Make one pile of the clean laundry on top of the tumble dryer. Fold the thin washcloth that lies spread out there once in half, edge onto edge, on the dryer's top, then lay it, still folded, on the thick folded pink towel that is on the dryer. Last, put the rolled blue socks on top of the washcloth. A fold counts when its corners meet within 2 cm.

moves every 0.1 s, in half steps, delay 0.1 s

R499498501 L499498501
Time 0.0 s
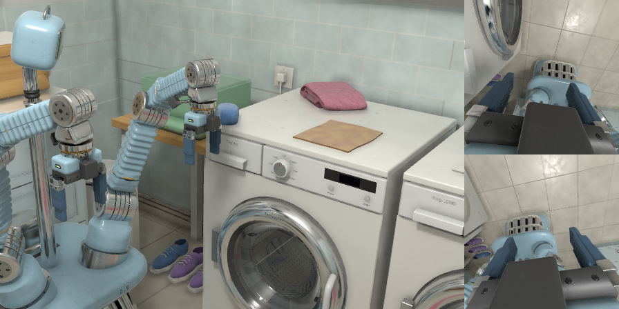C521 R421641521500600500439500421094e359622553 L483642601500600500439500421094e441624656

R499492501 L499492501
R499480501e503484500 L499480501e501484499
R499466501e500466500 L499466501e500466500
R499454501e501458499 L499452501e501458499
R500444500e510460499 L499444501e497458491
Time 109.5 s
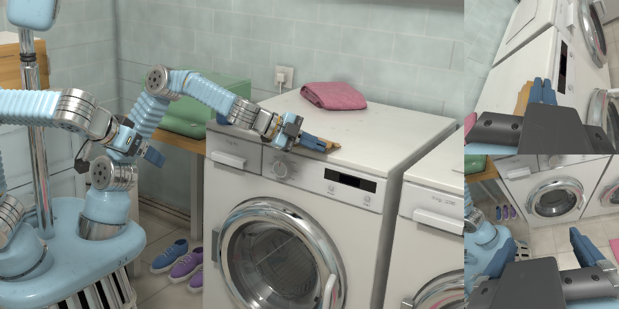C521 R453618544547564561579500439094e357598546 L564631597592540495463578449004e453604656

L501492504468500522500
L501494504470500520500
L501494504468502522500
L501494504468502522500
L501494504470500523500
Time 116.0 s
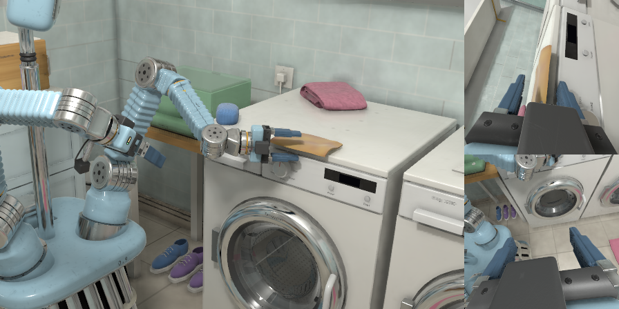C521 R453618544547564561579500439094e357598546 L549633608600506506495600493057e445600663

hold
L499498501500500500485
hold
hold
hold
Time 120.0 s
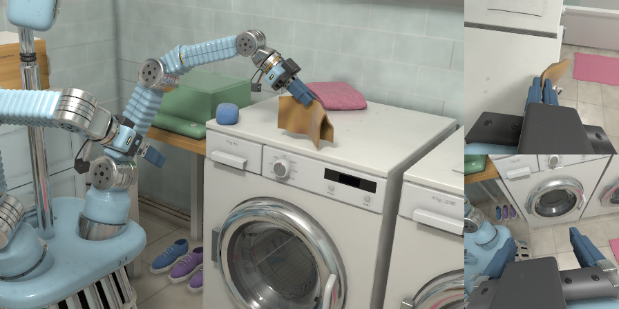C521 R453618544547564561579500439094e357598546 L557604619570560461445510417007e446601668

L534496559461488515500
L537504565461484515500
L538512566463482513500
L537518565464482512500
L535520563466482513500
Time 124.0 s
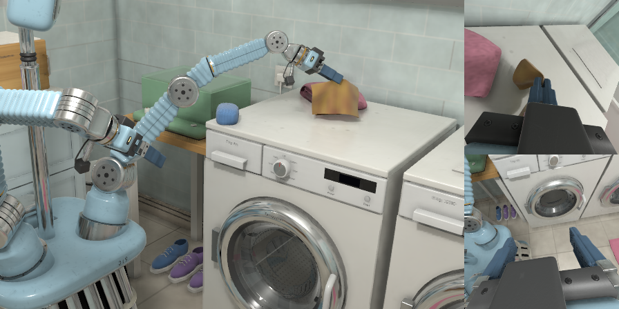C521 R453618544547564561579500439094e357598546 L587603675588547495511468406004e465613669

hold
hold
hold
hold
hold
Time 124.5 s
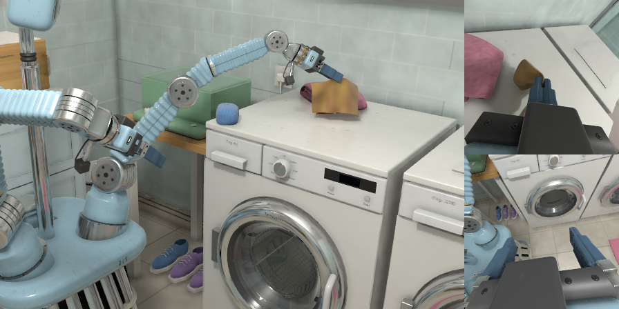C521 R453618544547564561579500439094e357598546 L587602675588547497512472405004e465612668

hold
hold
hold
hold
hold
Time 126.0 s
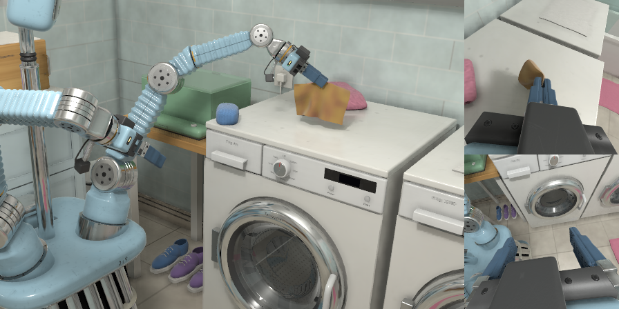C521 R453618544547564561579500439094e357598546 L570601650579554471461508408004e451604671

L470494448516540496500
L473496451514538495500
L477496461511532495500
L482496473507524496500
L489496486
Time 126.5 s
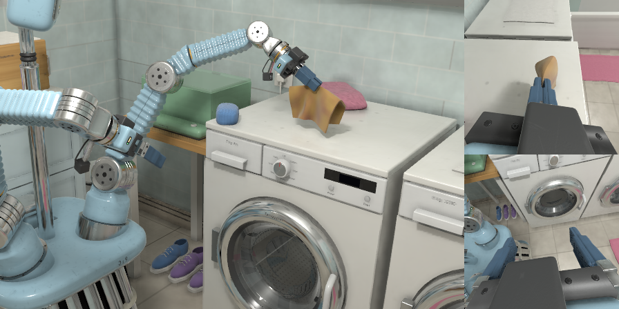C521 R453618544547564561579500439094e357598546 L564600640571555456438520425004e450603671

L494496494
L497496497500502500500
L497496500
L499496501
hold
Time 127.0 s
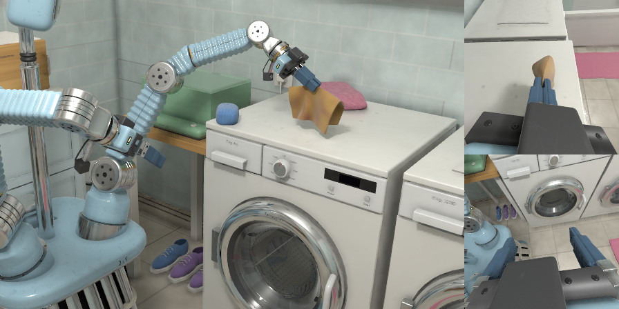C521 R453618544547564561579500439094e357598546 L563600638570555454435521427004e451604671

hold
hold
hold
hold
hold
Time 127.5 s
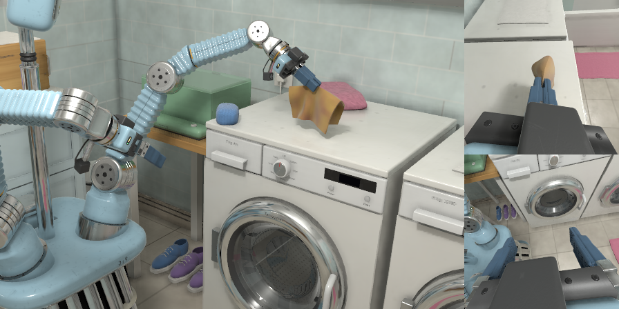C521 R453618544547564561579500439094e357598546 L563600639570555454435521427004e451604671

hold
hold
hold
hold
hold
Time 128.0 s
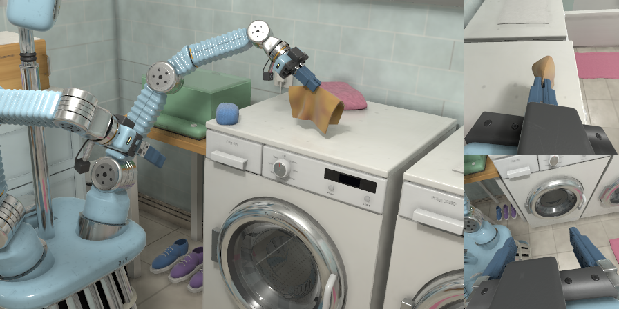C521 R453618544547564561579500439094e357598546 L563600639570555454435521427004e451604671

hold
hold
hold
hold
hold
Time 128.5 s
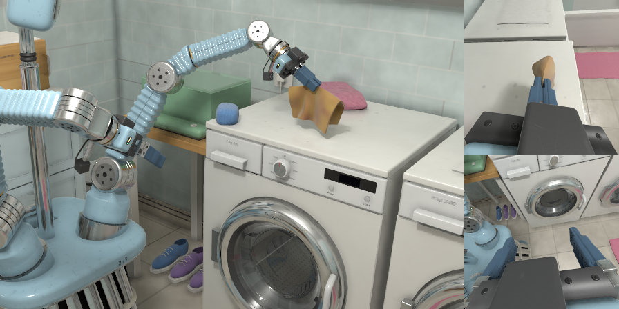C521 R453618544547564561579500439094e357598546 L563600639570555454435521427004e451604671

hold
L492494532500492500500
L487492568500480500500
L482488591500474500500
L482488603501470501500
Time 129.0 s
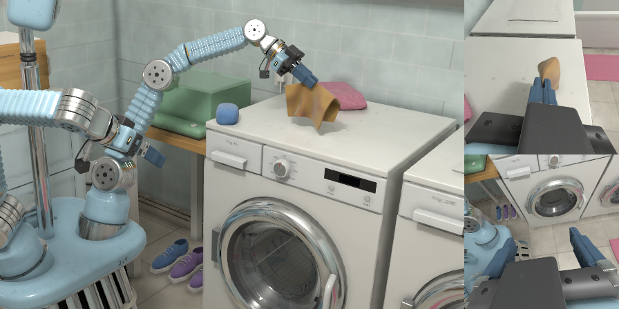C521 R453618544547564561579500439094e357598546 L562600648574555460442521421004e447602673

L483488610501466501500
L482486611500466500500
L482486608500466500500
L482488611501466501500
L483488613503466500500
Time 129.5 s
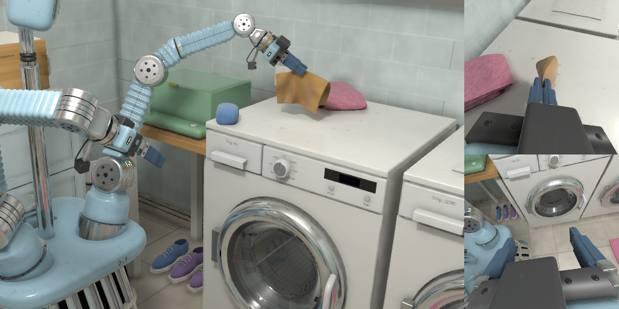C521 R453618544547564561579500439094e357598546 L558597678582555484468520407004e439600679

L483486610501466499500
L482486611500464500500
L482486611500466500500
L486486610501466499500
L493488609503466497500
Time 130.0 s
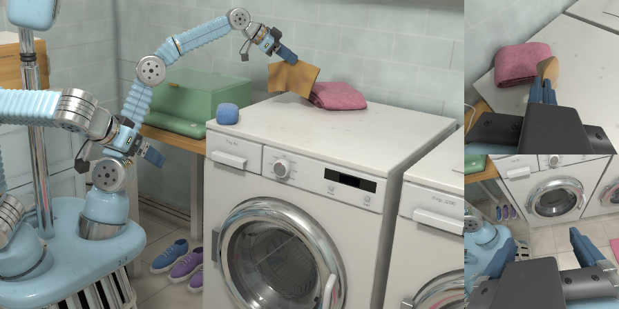C521 R453618544547564561579500439094e357598546 L554594711582556512501521402004e440601681

L510490604507470493500
L529492597513474488500
L543496583519480485500
L553500571523484484500
L554508559526490489500
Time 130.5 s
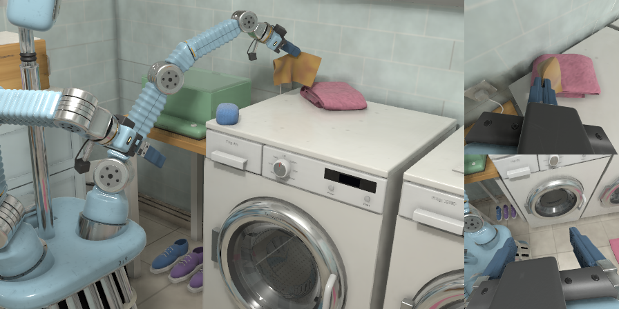C521 R453618544547564561579500439094e357598546 L562594735582544536524531408004e453608682

L550514549527494494500
L546520542528498495500
L540522534528500498500
L535524528525502501500
L531520523521502502500
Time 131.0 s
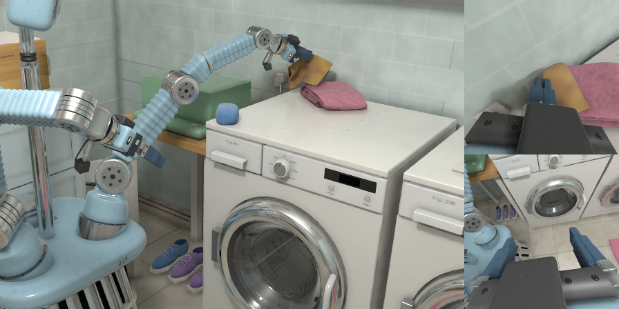C521 R453618544547564561579500439094e357598546 L574600746582533546527549417004e461614684

L517510515513500502500
hold
hold
hold
hold
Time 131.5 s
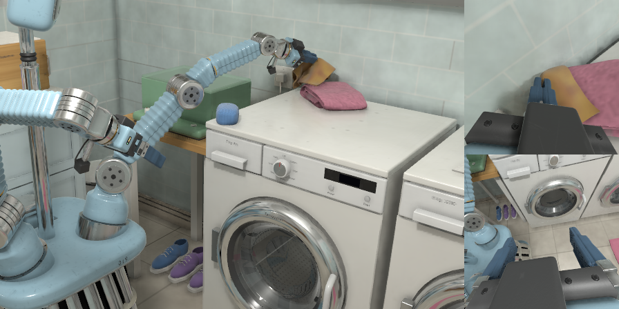C521 R453618544547564561579500439094e357598546 L577602748582530548526556421004e465617685

hold
L497496500
hold
hold
hold
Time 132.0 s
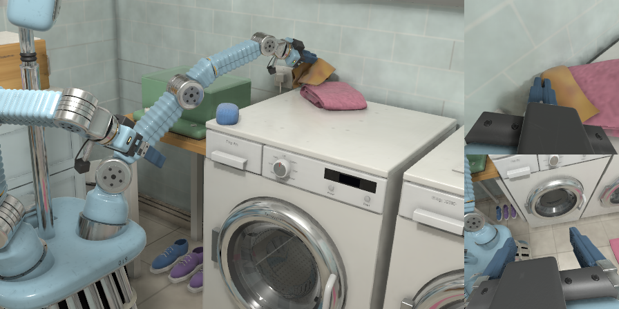C521 R453618544547564561579500439094e357598546 L577602748582530548526556421004e465618685

hold
hold
hold
L487488507494500494500
L476482515486498491500
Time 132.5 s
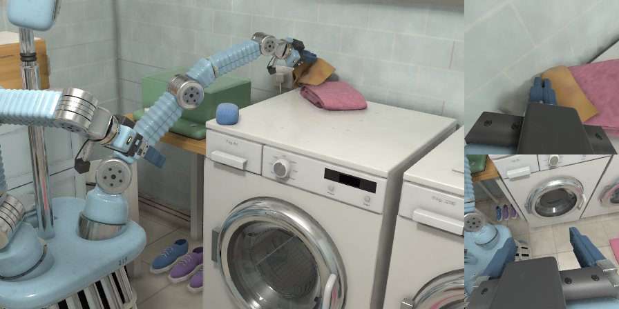C521 R453618544547564561579500439094e357598546 L577602749583530548527554420004e464617685

L466476519479498487500
L464476520476498487500
L461474523475496485500
L463476522475496485500
L467478518479498487500
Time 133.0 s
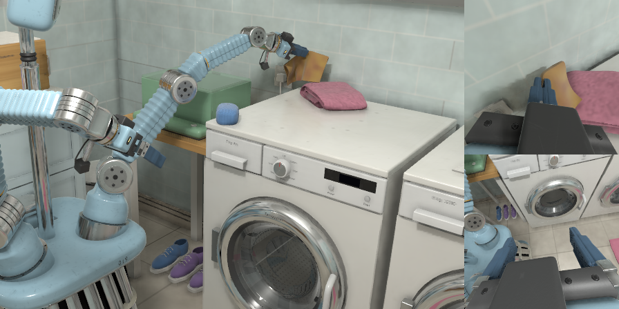C521 R453618544547564561579500439094e357598546 L568597754585529544535532412004e458614689

L474482513483498491500
L486488508
hold
L499496499499500499500
hold
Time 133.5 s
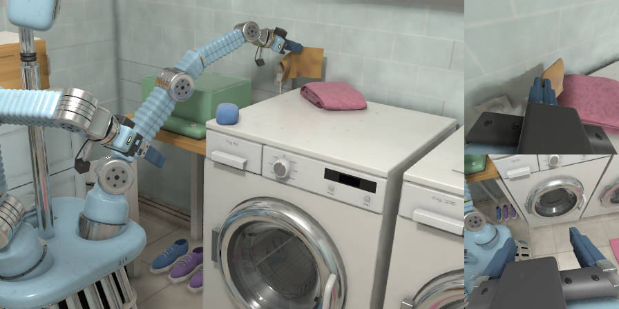C521 R453618544547564561579500439094e357598546 L565595756586529542536524410004e456613690

L497494500
hold
hold
hold
hold
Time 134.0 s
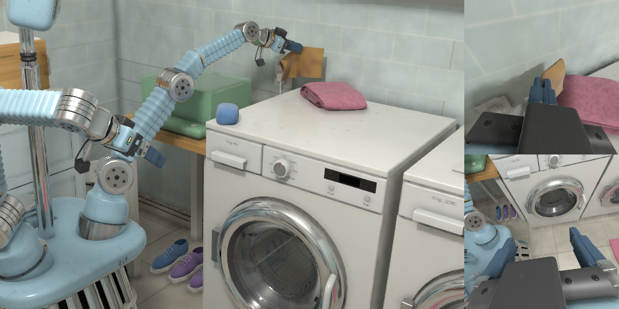C521 R453618544547564561579500439094e357598546 L565595756586529542536523410004e456613690

hold
hold
hold
hold
hold
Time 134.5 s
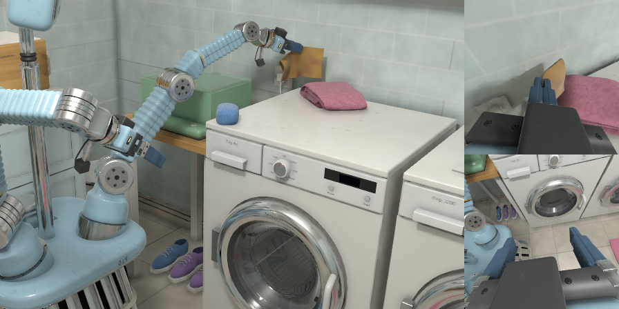C521 R453618544547564561579500439094e357598546 L565595756586529542536524410004e456613690

hold
hold
hold
hold
hold
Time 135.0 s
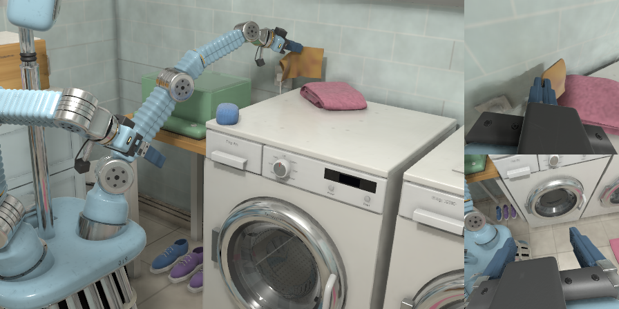C521 R453618544547564561579500439094e357598546 L565595756586529542536524410004e456613690

hold
hold
hold
hold
hold
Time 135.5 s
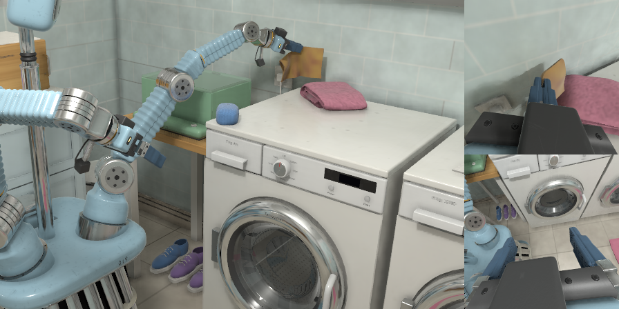C521 R453618544547564561579500439094e357598546 L565595756586529542536524410004e456613690

hold
L508508506499496496500
L521518513499494493500
L529524516499494493500
L529524513500494494500
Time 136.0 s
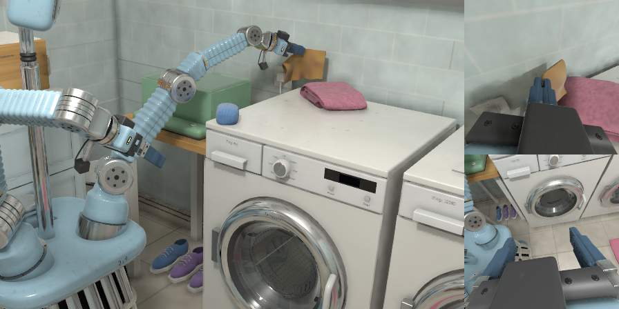C521 R453618544547564561579500439094e357598546 L569599759585527545540521411004e459616690

L528516498504496499500
L526508481507500502500
L523502469510502504500
L522500465513504507500
L519500465515506510500
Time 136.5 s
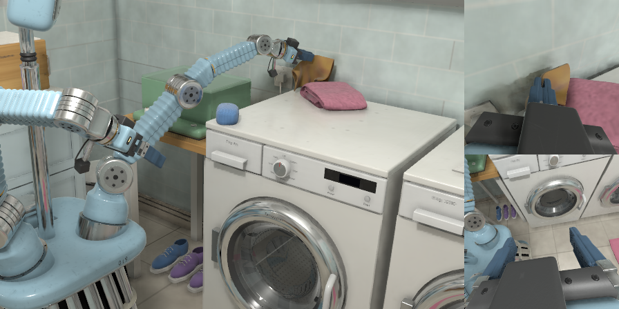C521 R453618544547564561579500439094e357598546 L576602755585526547540528413004e463618689

L518502464517508512500
L515502464520508512500
L514502465521506513500
L511500471520506512500
L508500479514504509500
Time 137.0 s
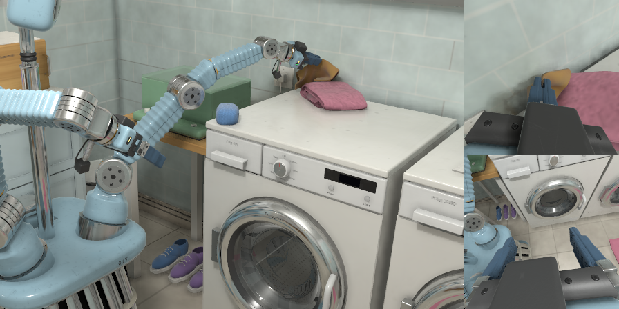C521 R453618544547564561579500439094e357598546 L581604745585527546529548417004e466618684

L503498489507502504500
L499496496
hold
hold
hold
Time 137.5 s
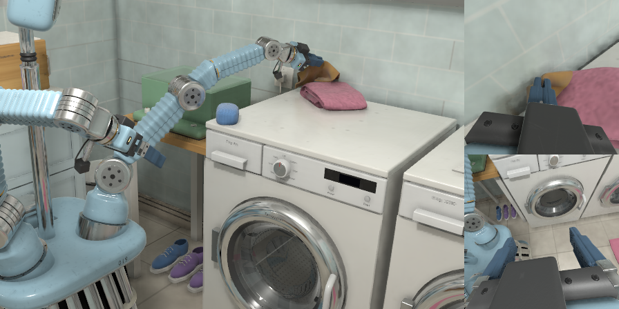C521 R453618544547564561579500439094e357598546 L582604743585528546527551418004e466618683

hold
hold
L486488505493500498500
L474480513485498493500
L466474519479496490500
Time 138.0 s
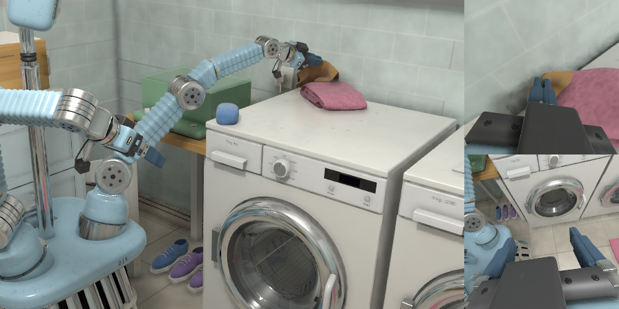C521 R453618544547564561579500439094e357598546 L580602745585528545529545416004e465617684

L464474520475494488500
L463474522472494488500
L463474522471494487500
L467478520469494485500
L471484519468494484500
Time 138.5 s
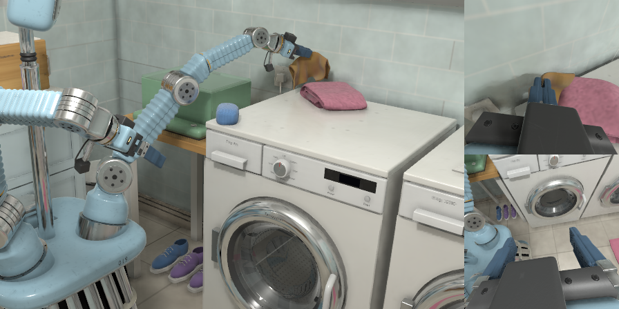C521 R453618544547564561579500439094e357598546 L571597750586529542537522410004e461615687

L477488519468496484500
L480490516469496485500
L483494517469496485500
L484494515469496485500
L487494512473496487500
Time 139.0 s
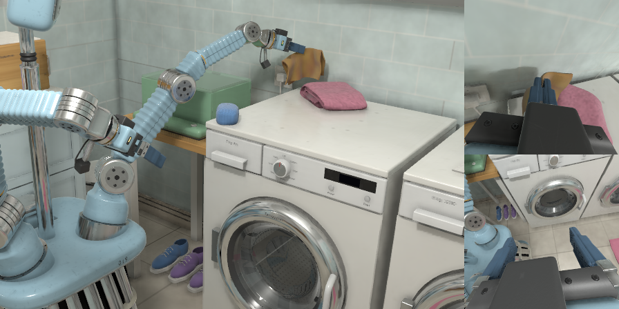C521 R453618544547564561579500439094e357598546 L566596755588529537542489410004e458614690

L488496508482496490500
L491496505490498493500
hold
hold
hold
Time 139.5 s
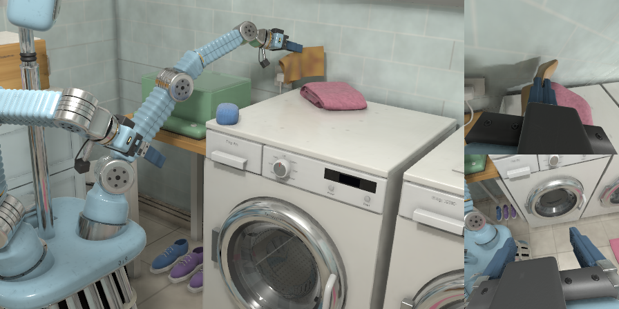C521 R453618544547564561579500439094e357598546 L565595757589528536542476413004e456614692

hold
hold
hold
hold
hold
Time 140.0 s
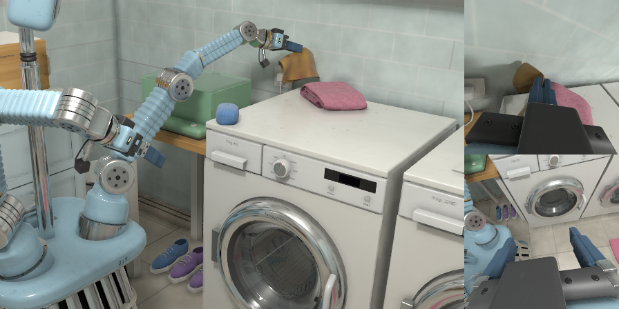C521 R453618544547564561579500439094e357598546 L565595757589528536542476413004e456614692

hold
hold
hold
hold
hold
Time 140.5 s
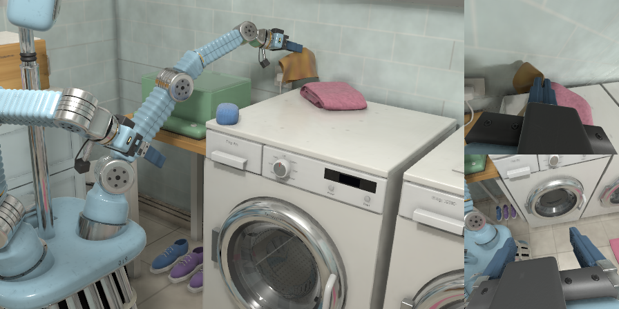C521 R453618544547564561579500439094e357598546 L565595757589528536542476413004e456614692

hold
hold
hold
hold
hold
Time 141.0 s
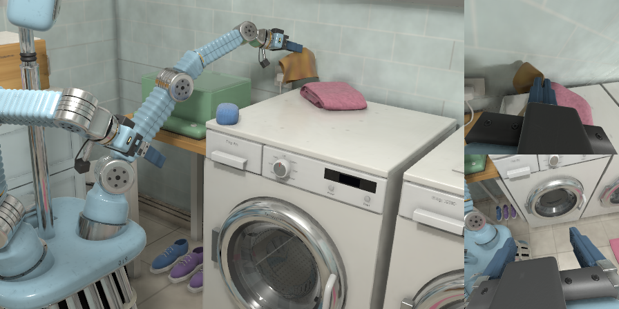C521 R453618544547564561579500439094e357598546 L565595757589528536542476413004e456614692

hold
L499498501
L502510514497498500500
L508524526494496497500
L515528522496498496500
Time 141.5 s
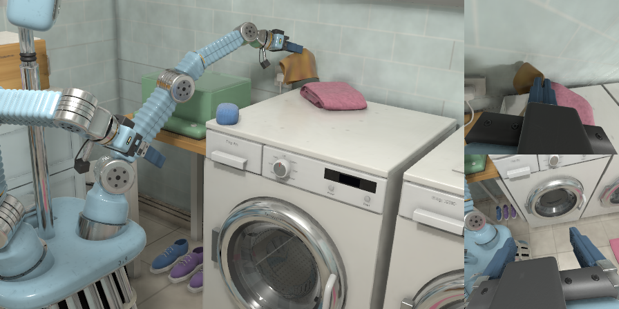C521 R453618544547564561579500439094e357598546 L566597759589528536543475413004e457615692

L521522505497500494500
L527512482496504496500
L529504464497508497500
L529498455500508497500
L528496454501510499500
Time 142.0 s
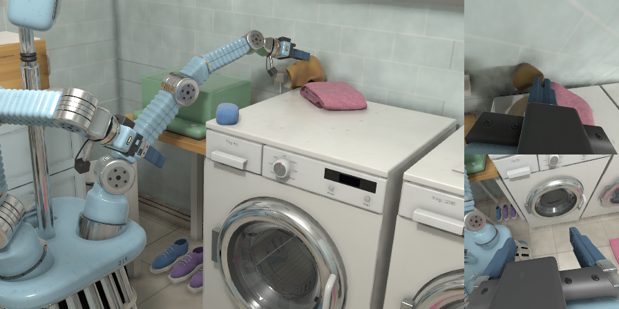C521 R453618544547564561579500439094e357598546 L573603756591526533540472413004e460618693

L527498455506510500500
L525498457508510500500
L522498457511510500500
L522498457513510502500
L521498458516510502500
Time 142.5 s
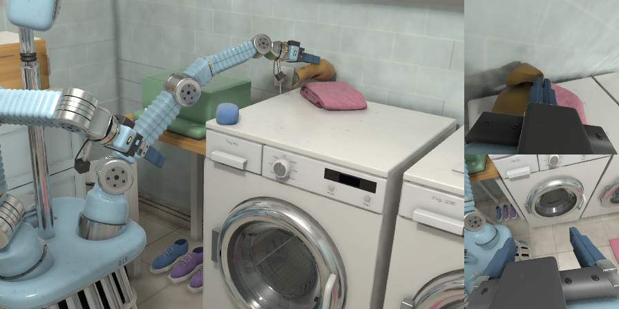C521 R453618544547564561579500439094e357598546 L581603744593525527532479408004e462617690

L518498464513508502500
L509496478508506500500
L502496493
hold
L499496499500500500500
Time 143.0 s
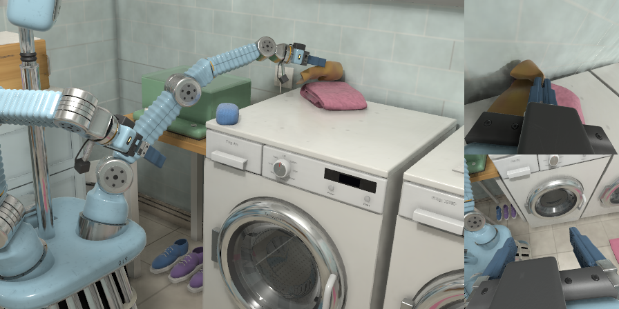C521 R453618544547564561579500439094e357598546 L584604738594523524528486405004e463617688

hold
hold
hold
hold
hold
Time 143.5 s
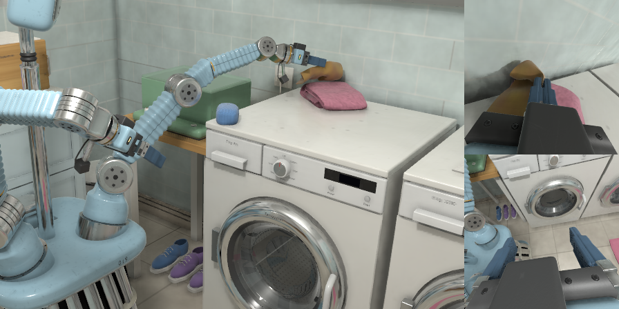C521 R453618544547564561579500439094e357598546 L584604738594524524528486405004e463617688

hold
hold
hold
hold
L499496493511502503500
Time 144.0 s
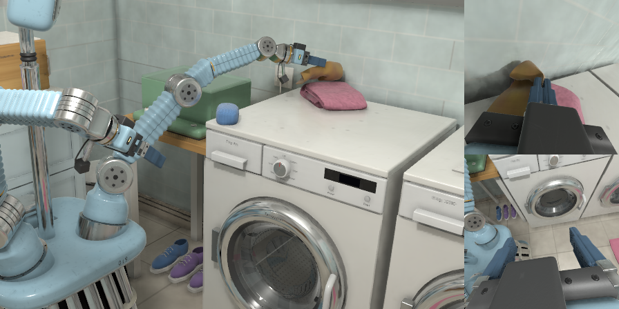C521 R453618544547564561579500439094e357598546 L584604738594524524528486405004e463617688

L500498489521504508500
L503500483529504511500
L505502482535504514500
L506500478538506514500
L508502476538506514500
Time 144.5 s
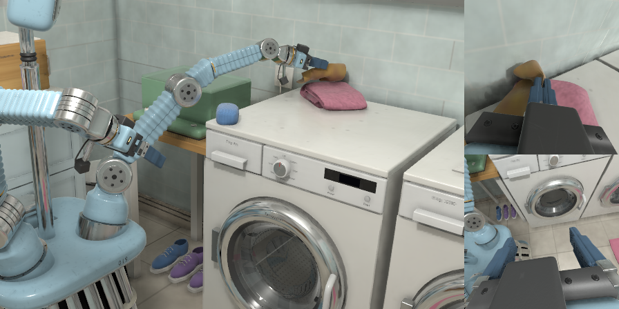C521 R453618544547564561579500439094e357598546 L586605733593526527524515404004e463616685

L508504473536504515500
L508506470535504514500
L509506469535504514500
L509506469534504512500
L508504473529502511500
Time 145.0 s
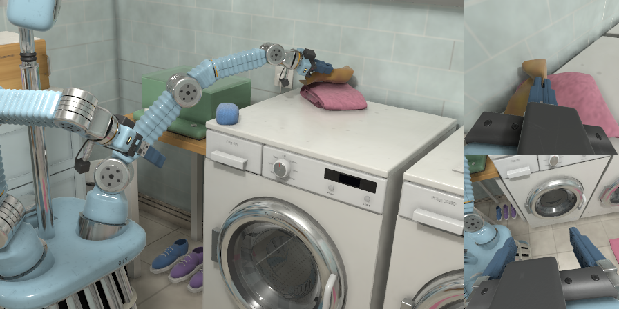C521 R453618544547564561579500439094e357598546 L589607726591527532517546413004e464615680

L505502482521502508500
L502500490
L499498496504500502500
hold
hold
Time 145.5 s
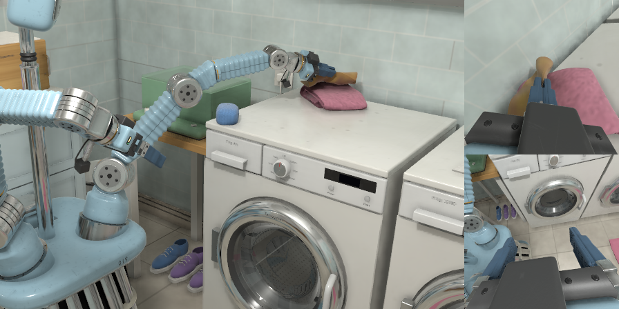C521 R453618544547564561579500439094e357598546 L590608723590528534513558419004e465614677

hold
hold
hold
hold
hold
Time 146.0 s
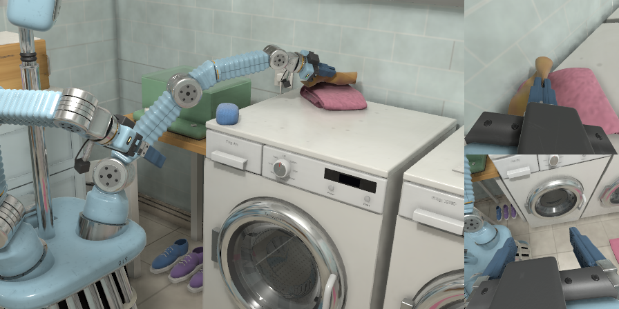C521 R453618544547564561579500439094e357598546 L590608723590528535513557419004e465614677

L500500489510500504500
L505508476520500512500
L508512465525498515500
L508514462528496515500
L508512462528494515500
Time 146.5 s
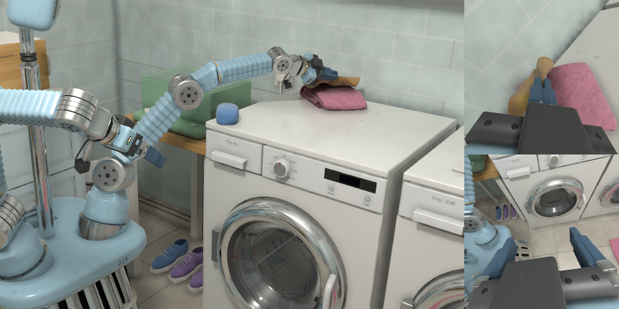C521 R453618544547564561579500439094e357598546 L592611717587529539509569429004e466614673

L508512462524494513500
L507508463521494510500
L505506465518496508500
L505504465517496506500
L504502469513496505500
